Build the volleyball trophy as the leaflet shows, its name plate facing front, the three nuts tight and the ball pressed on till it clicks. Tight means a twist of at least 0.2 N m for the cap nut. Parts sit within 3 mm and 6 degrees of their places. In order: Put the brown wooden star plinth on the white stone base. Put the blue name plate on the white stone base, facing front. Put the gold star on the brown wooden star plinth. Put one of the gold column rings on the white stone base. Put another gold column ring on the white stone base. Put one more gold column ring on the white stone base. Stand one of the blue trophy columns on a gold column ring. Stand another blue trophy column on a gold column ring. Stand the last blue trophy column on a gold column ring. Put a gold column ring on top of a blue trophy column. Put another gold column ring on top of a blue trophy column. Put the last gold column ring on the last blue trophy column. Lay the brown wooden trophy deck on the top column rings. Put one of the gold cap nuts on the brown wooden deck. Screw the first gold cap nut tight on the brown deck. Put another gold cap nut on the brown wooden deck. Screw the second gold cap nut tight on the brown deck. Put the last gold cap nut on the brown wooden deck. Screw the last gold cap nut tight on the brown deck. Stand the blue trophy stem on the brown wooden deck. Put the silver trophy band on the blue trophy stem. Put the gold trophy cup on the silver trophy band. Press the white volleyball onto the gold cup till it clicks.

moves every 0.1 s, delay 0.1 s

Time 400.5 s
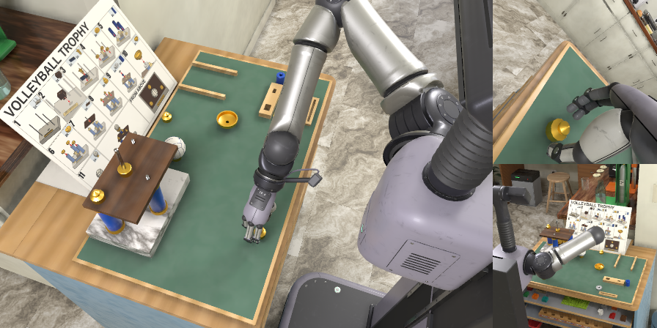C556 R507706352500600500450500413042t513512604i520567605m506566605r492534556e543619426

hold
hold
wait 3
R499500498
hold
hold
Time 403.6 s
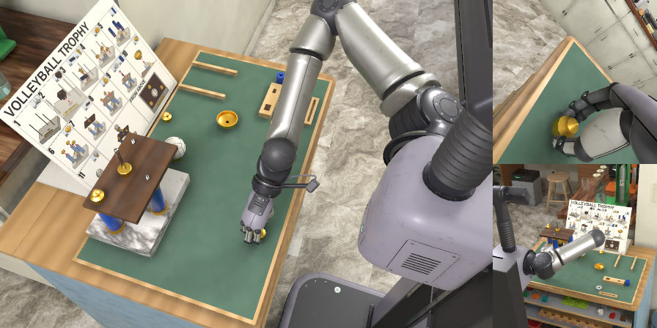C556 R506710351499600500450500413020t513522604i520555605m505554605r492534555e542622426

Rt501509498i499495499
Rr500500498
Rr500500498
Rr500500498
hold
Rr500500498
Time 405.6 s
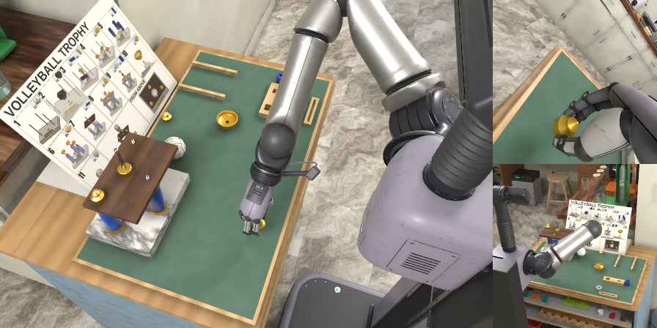C556 R504697353500600500451500413020t513523604i520556606m505554605r492536547e546604421

R475466524500500500500
R474466526
R473465526
R473465525
R473465525
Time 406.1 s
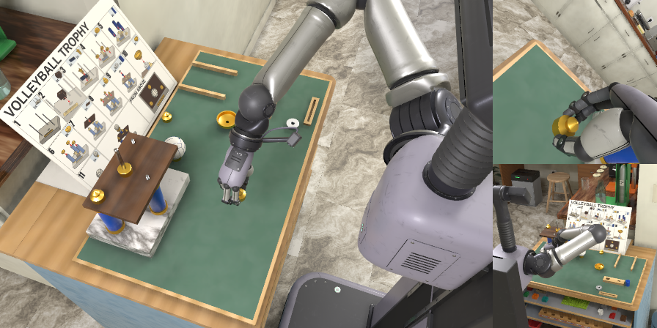C556 R493681364500600500450500413020t513523604i520556606m505554605r492536547e555610428

R472465526
R470465527
R466469525
R462475522
R457483519t502510497i500494498r500501500
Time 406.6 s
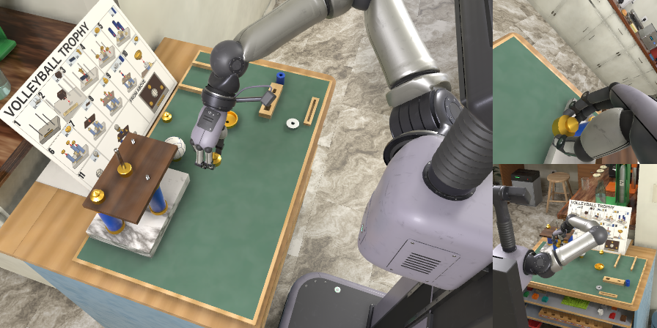C556 R479667376500600500450500413020t513523604i520556606m505554605r492536547e553609428

R453490516t502512497i500493498m500496499e467507487
R450494514t502513496m499495498
R448496514i499492498
R449496513t502514496i498491497m500494498
R451497513
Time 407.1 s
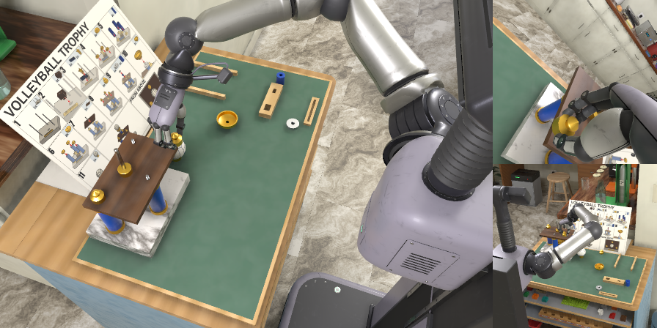C556 R458663383501600500451500413018t513524604i521556606m504553605r492537547e537613420

R456498511
R462500509
R471505505
R481511501
R489513498
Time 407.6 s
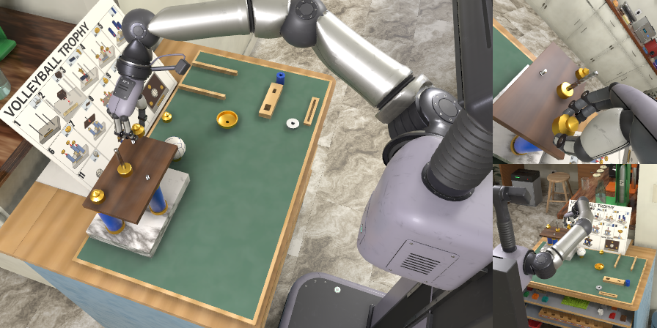C556 R441664388501600500451500413018t513524604i520555605m505553605r492537547e523619409

R495511498t502512497i499491498
R498506499t501509498i499493498m500497499
hold
R500500499
hold
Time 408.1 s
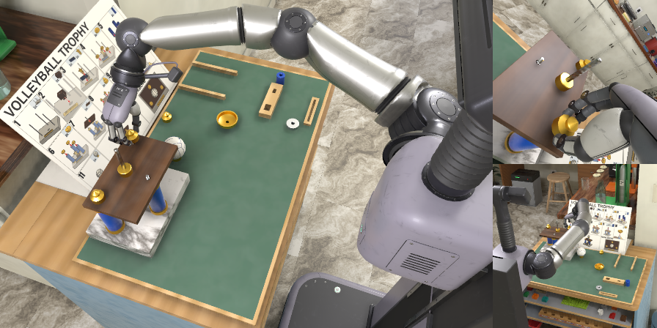C556 R439668388500600500450500413019t513523604i521555605m505553605r492537547e521621407

hold
hold
hold
hold
R501498498
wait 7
R500500499
R500501499
hold
R501501499
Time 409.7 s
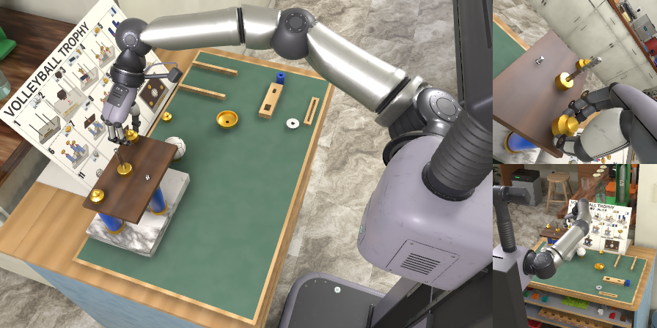C556 R439668388500600500450500413019t513523604i521555605m505553605r492537547e521621407

hold
R501501499
R501501499
R501502499
R501503499
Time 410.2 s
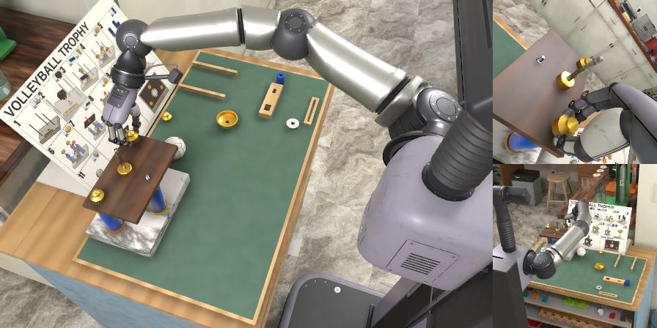C556 R439669388500600500450500413019t513523604i521555605m505553605r492537547e521621407

hold
R501501499
R501501499t503510497
hold
R500501499
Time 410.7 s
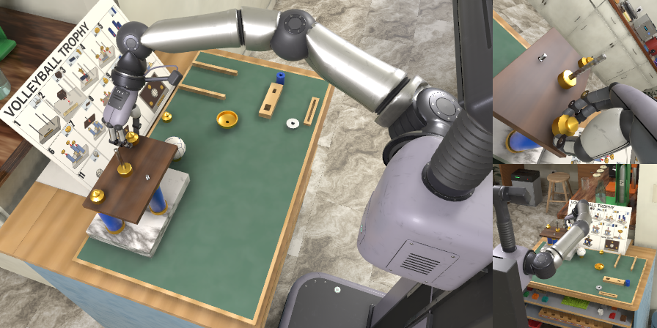C556 R438670388500600500450500413019t513523604i521555605m505553605r492537547e521622408

R501501499
hold
hold
R501499499t501511497i498492498
Rt501512497m500496499
hold
Ri499491498
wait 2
Rt501509498i498492498m500497499
R501499499500503500500
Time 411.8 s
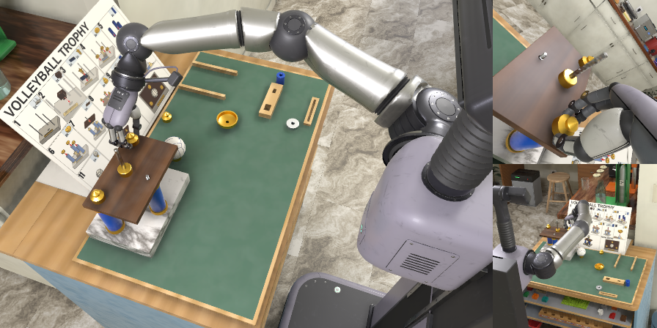C556 R438670388500600500450500413019t514523604i521555605m505553605r492537547e521622407

R501500499500507500500
R501500499500514500500t501510498i499493498
R501499499500519500500
R501499499500522500500t502513497i499492498m500496499
R501499499500522500500t503514496
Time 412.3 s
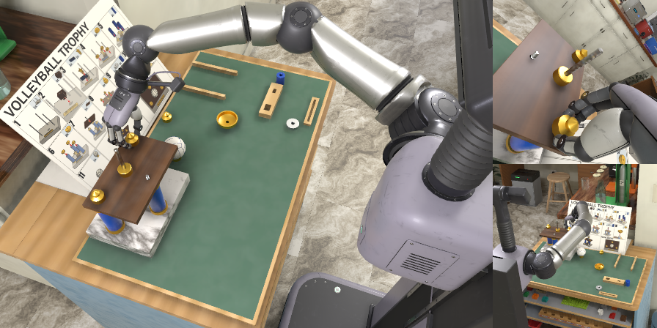C556 R438670388500600500436500423019t512523604i520555605m505553605r492537547e524619410

R501500499500522501500t503510497i499494498m500497499
R501500499500522501500t503510498i499493498
R501499499500523500500
R501499499500523500500
R501499499500523500500
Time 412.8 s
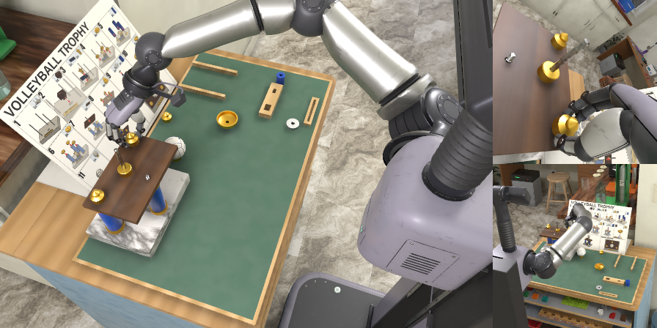C556 R439670388500600500414500449019t512523604i521555605m505553605r492537547e529611412

R501500499500522500500
R501500498501522500500
R501499498501523500500
R501499498500523500500t503512497
R501500499500523500500t503513496i498492498m500495498
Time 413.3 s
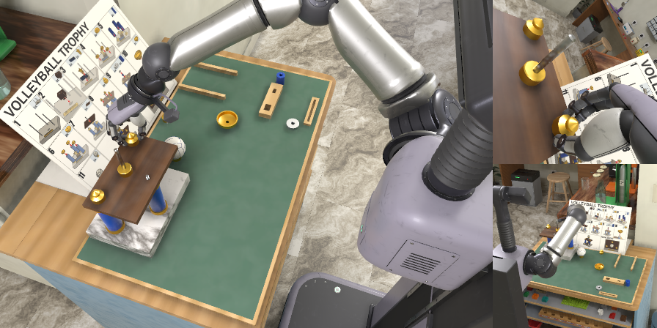C556 R439670388500600500401500484019t512523605i521555605m505553605r492537547e529598402

R501500499500523500500t504514496i498491498
R501499498500523500500
R501499498500523500500
R501500498501522500500
R500500498501522500500
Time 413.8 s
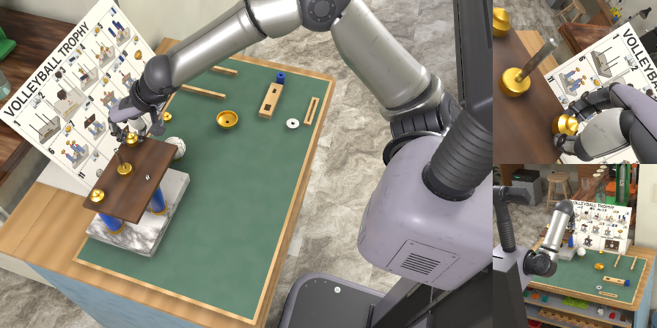C556 R439670388500600500401500515018t513523604i520555606m505553605r492537547e528591389

R500500498501523500500
R500500498500523500500
R500500498500523500500
R500500498500522500500
R500500498500522500500
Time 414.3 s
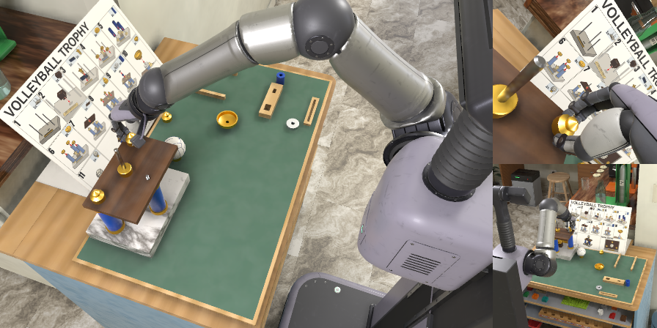C556 R439670388500600500414500550018t513523604i520555606m505553605r492537547e524589368

R500500498500518500500
R500500498500513500500
R500500498501512500500
R500501498500516500500
R500501498500520500500
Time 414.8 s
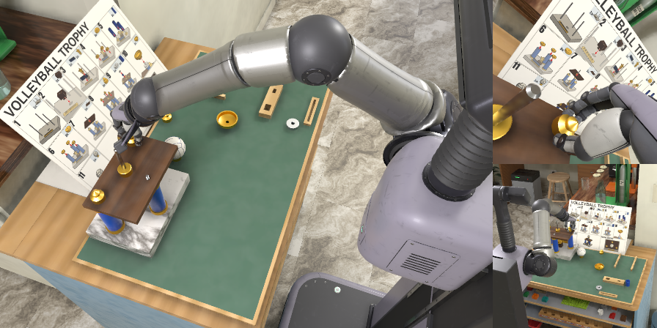C556 R439670388499600500426499567018t513523604i520555606m505553605r492537547e523591361

R500499499500500500500
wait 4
Rt502509498i499494498m500497499
Rt500502500i500499500m500499500
Rt500499500i500501500m500501500
Rt500498500i500503500m500503500
Rt500497500i500504500m500504500
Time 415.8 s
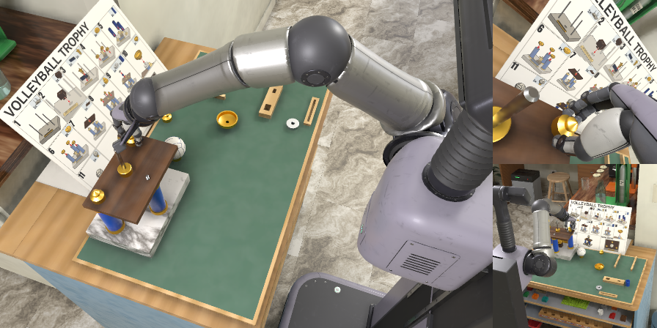C556 R439670388499600500426500567022t513521605i520557606m505554605r492537547e523591361

Rt500495500i500506500m500507500r500500501
Rt500493500i500507500m500508500r500499504
Rt500495500r500498505
Rm500504500r500498506
hold
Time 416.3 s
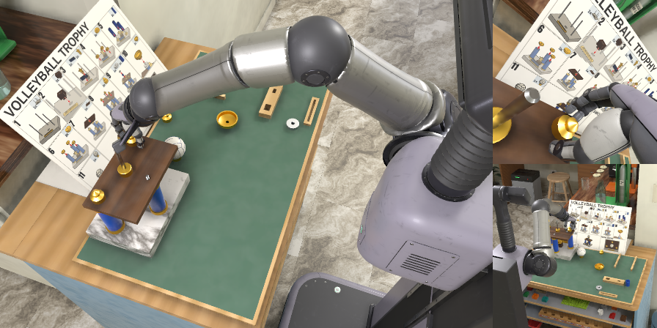C556 R439670388499600500426500567037t513514605i520564606m506563605r492535552e523591361

Rr500499503
Ri500499500
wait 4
R501500499500496500500
R501499499500492500500
R501499499500486500500e504494521
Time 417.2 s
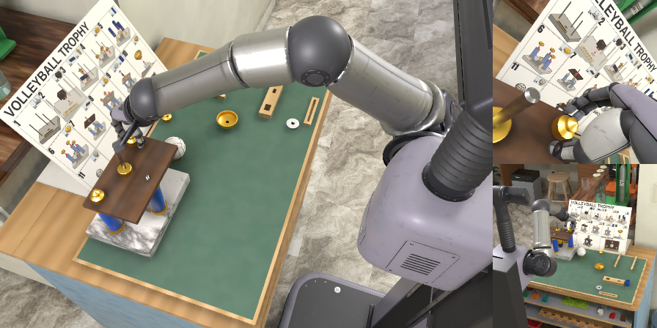C556 R439670388499600500425500567037t513514605i520564606m506564605r492534555e523591361

R500499499500482500500
R500499499500478500500
R500499500500477500500
R500499500500477500500
R500499500500477500500
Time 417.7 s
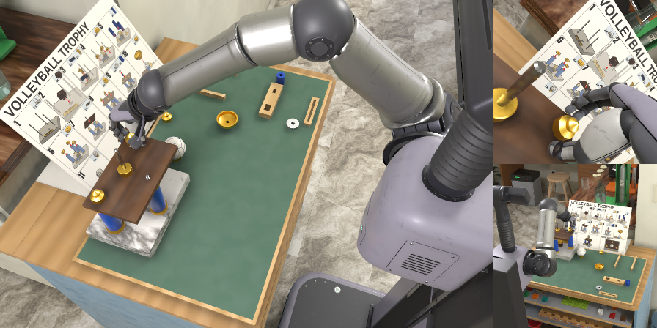C556 R439670388500600500409500541037t513514605i520564606m506564605r492534555e525589375

R501500500500477500500
R501499499500477500500
R501500499500477500500
R500499499500477500500
R500499499500477500500
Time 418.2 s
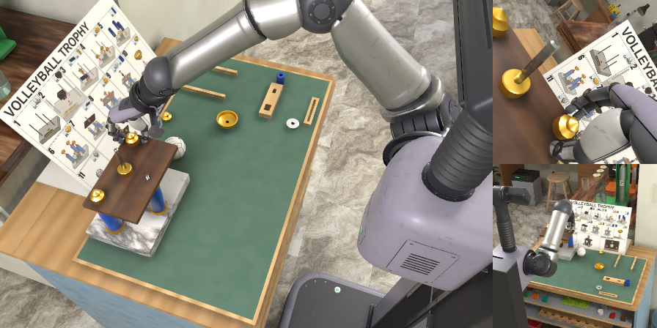C556 R439670388500600500400500507037t513514605i520564606m506564605r492534555e528592393

R500499499500477500500
R500499499500477500500
R500499500500477500500
R500499500500477500500
R501499499499477500500
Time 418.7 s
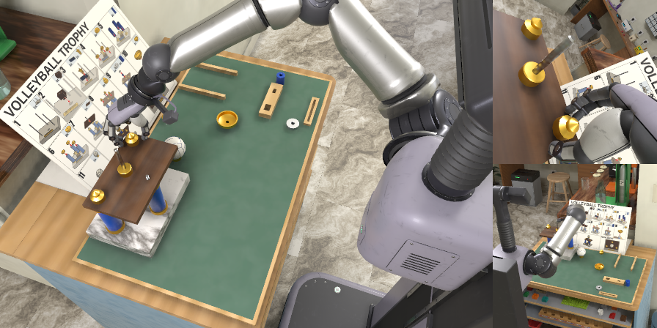C556 R439670388500600500404500473037t513514605i520564606m506564605r492534555e530603407

R501499499499477500500
R501499499500477500500
R500500499500477500500
R500500499500477500500
R500500499500477500500
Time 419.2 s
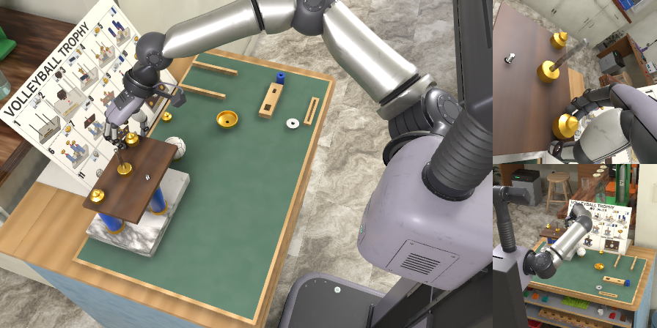C556 R439670388500600500417500444037t513514605i520564606m506564605r492534555e529612412

R500499498500477500500
R501499498500477500500
R501499498500478500500
R501499498500482500500
R501499499500487500500
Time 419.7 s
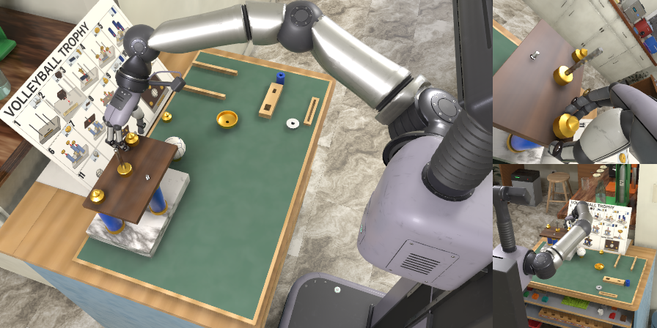C556 R439670388500600500441500419037t513514605i520564606m506564605r492534555e524620410

hold
hold
hold
hold
Re500504502
R500499498e500510503
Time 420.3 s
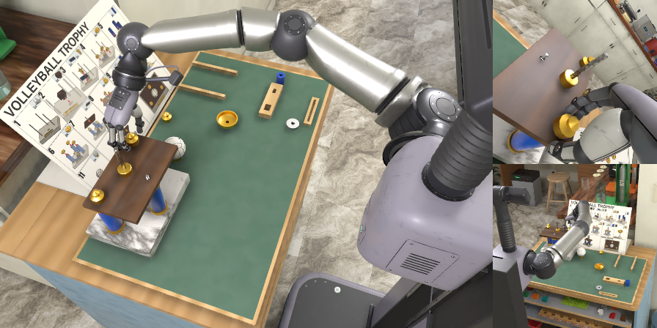C556 R439670388500600500451500413037t513514605i520564606m506564605r492534555e521622408

Re500515505
Re500517505
Re500517504
Re500518503
Re499518502
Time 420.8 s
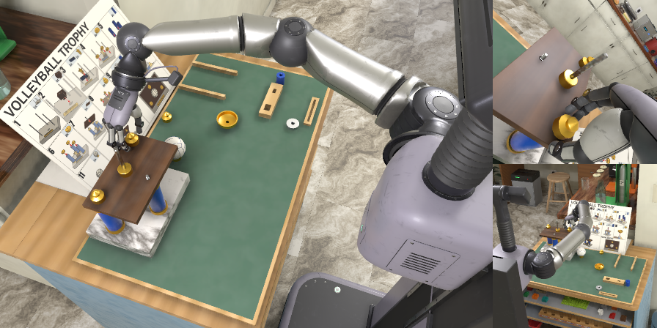C556 R439670388501600500451500413037t513514605i520564606m506564605r492534555e521629409

Re499516501
hold
R501500499
hold
hold
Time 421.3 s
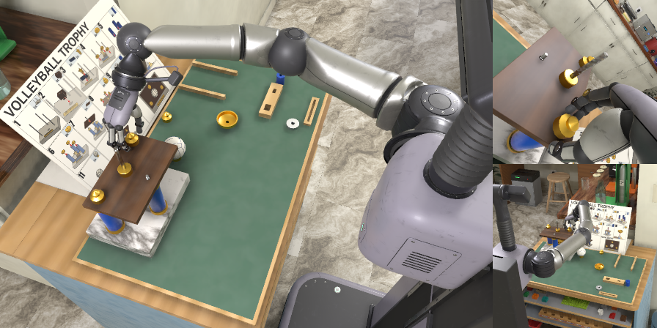C556 R439670388500600500450500413037t513514605i520564606m506564605r492534555e521633410

Rt500506500i500493500m500495500
R501498498
Rt500506500i500493500m500495500
Rt500505500i500493500m500495500
Rt500505500i500492499m500495500
Rt500505500i499498499m500495500
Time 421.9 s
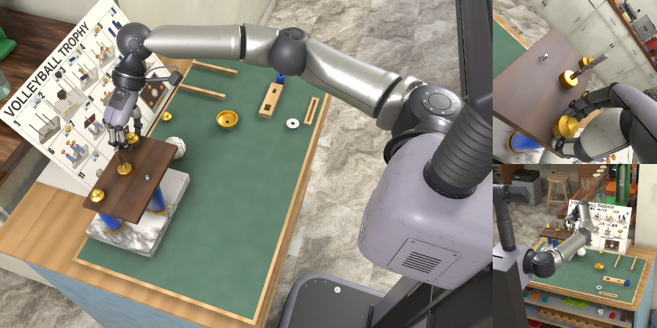C556 R439670388500600500451500413024t513520605i521557606m506558605r492534555e521633410

R500499499t500501500i499497499m500499500
Rt500506498i499494498m500498499
Rt501511497i499490498m500496498r500500498
hold
Ri498492498r500500497
hold
Rr500500498
Rt501512497i498491498m499495499r500500498
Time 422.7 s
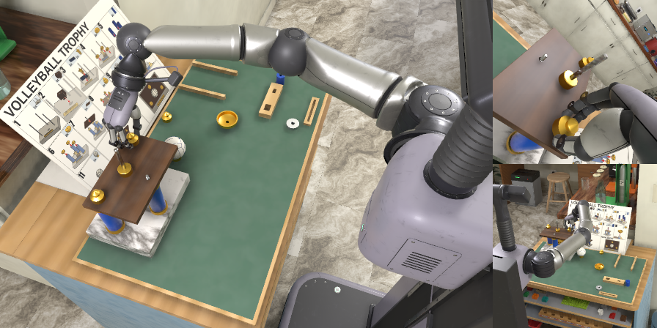C556 R439670387500600500451500413020t513522605i521554606m505555605r492534551e521633409

Rt501513496i498491497m499495498r500500498
Rt501515496i498490497m499494498r500500498
R500499499501503500500r500501498
R500499499501508500500m500495498r500501498
R500499499500514501500
R501499499500519501500
R500499499500522501500r500501499
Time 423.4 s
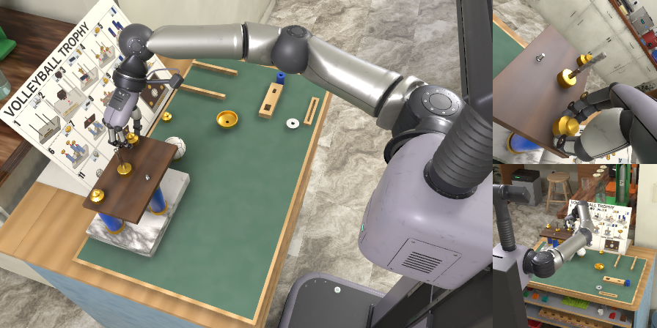C556 R439670387500600500444500417019t512523605i521554606m505555605r492535548e523633412

R500499499500523500500
R500499499500523500500t501513496i498491497m500496498
R500499499500523500500t501510497i499492498m500497499r500501499e511495510
R500499500500523500500
R500499500500523500500t502511497
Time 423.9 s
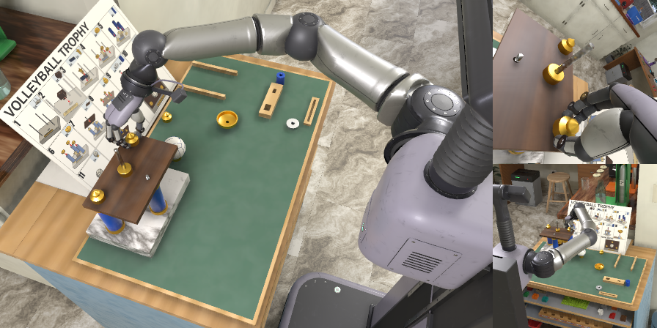C556 R439670387500600500418500443019t512522604i521554606m505555605r492536547e529630418

R501499500500523500500i498493498
R501499499500523500500
R500499499500523500500
R500499499500523500500
R500499499500523500500
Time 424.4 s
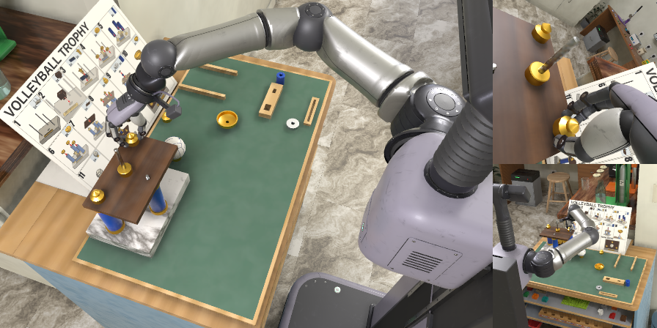C556 R439670387500600500403500475019t512522604i521554606m505555605r492536546e531625419

R500499499500523500500e499492497
R500499499500523500500
R501499499501523500500
R501499499501523500500
R501499499500523500500
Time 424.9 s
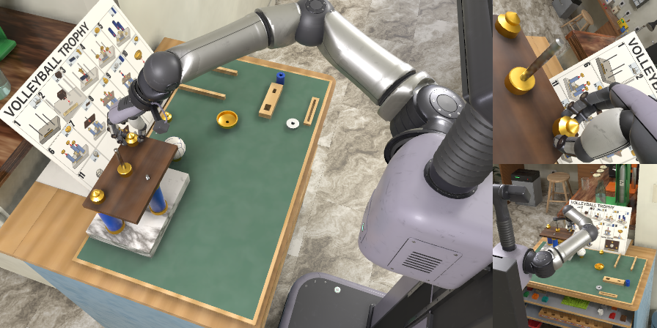C556 R439670387500600500400500506019t512522604i521554606m505555605r492536546e530622418

R500499499500520500500e494497493
R500499499500515500500
R500499499500509500500
hold
hold
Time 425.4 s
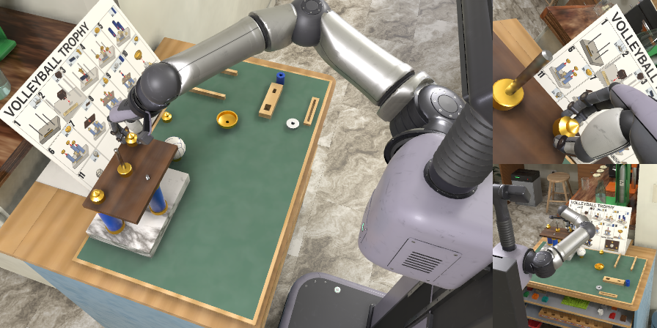C556 R439670387500600500405500532019t512522604i521554606m505555605r492536546e528620415

hold
R501499499501503500500
R500499499501508500500
R500499499500514500500
R500499499500519500500
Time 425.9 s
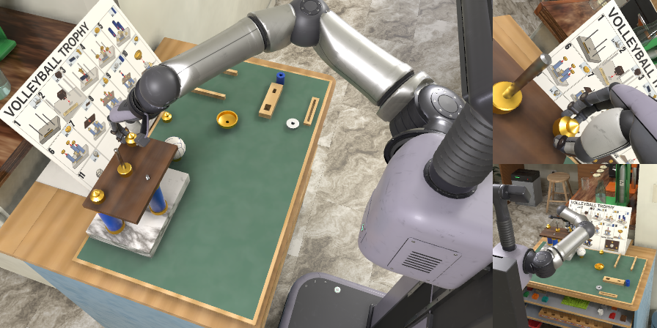C556 R439670387500600500409499541019t512522604i521553606m505555605r492536546e527619414

R500499499500521500500
R500499500500522500500
R501499500500522500500e490500487
R501499500500522500500t504512497i498492497m501497499
R501499500500523500500t504511497m501498499
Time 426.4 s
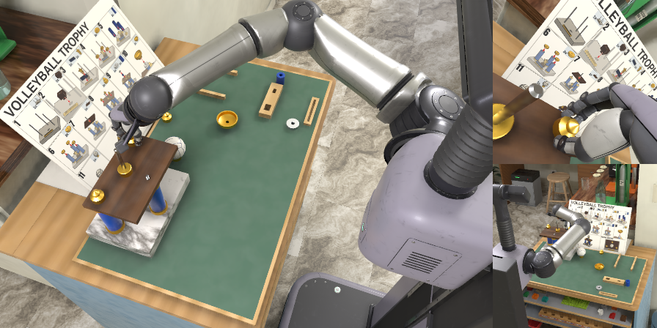C556 R439670387500600500427500568019t512522604i521553606m505555605r492536546e523618408

R501499499501523500500
R501499499501522500500
R501499499500522500500
R500499500500522500500e488504483
R500499500500522500500
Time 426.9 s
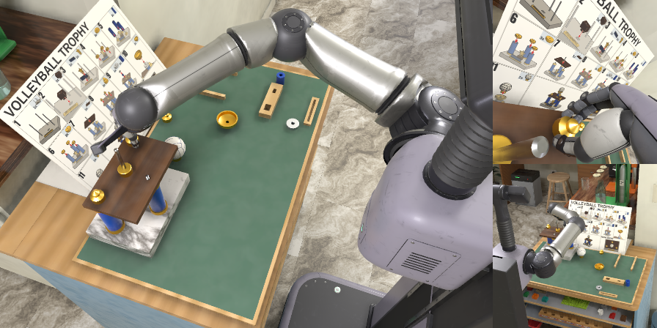C556 R439670388500600500454500589019t513522604i521553605m505555605r492536546e518618401

R500499499500522500500
R501499499500522500500
R501499499501523500500
R501499499501522500500
R500498499501518500500
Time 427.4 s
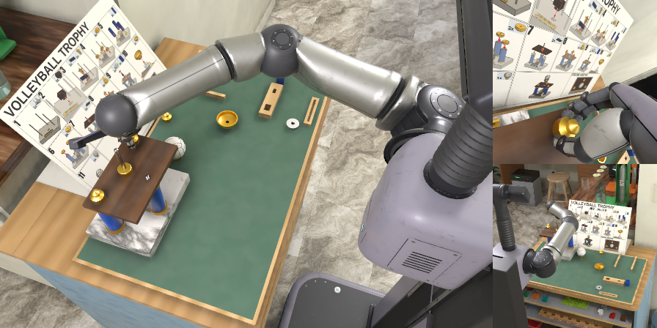C556 R439671388500600501486499599020t513522604i520553605m506555605r492536546e513620392

R501498499500514500500
hold
R501499499500504500500
hold
hold
